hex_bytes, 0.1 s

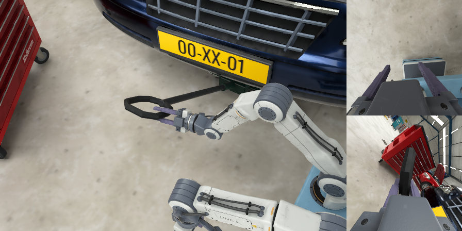R -150 1120 900, -88 16 45, 17 -78 60, 26. L -31 1011 378, 0 100 0, 54 0 84, 80. Camera 1755, -6 78 62, 100 8 0

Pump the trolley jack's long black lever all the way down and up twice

7FE6E183381A7F57A5FFF800800800800800800000
